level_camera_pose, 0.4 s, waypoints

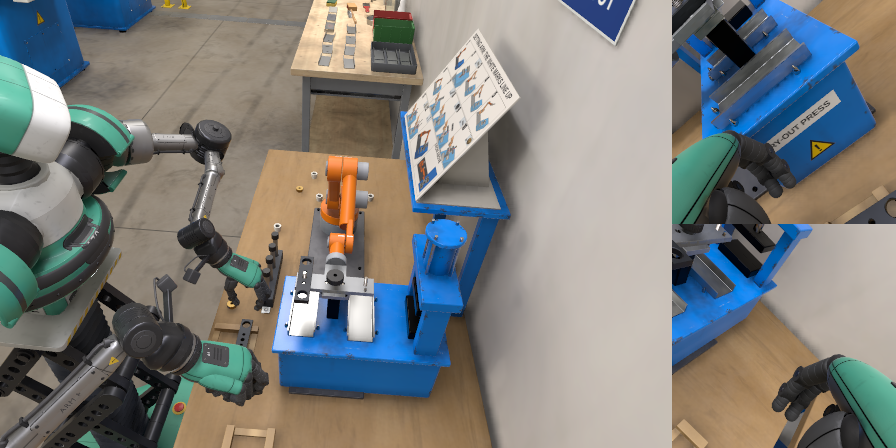R -127 691 391, 1 100 0, 99 -1 15, 37, tips 15 21 124, 24 73 125, 7 73 126, -10 40 66, -21 39 60. L -165 859 711, -1 100 0, -100 -1 8, 36, tips 15 -21 124, 24 -73 125, 6 -72 125, -10 -40 66, -22 -39 59. Base. Camera 1005, 4 64 76, 100 -6 0
R468673348501600500599499515037t500500500i500500500m500500500r500500500l500500500 L459715428499600500400499508036t500500500i500500500m500500500r500500500l500500500 B500500500

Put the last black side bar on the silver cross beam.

R468673348501600501599499515037t500499500m500501500 L456731421499600500400499505036i501500499
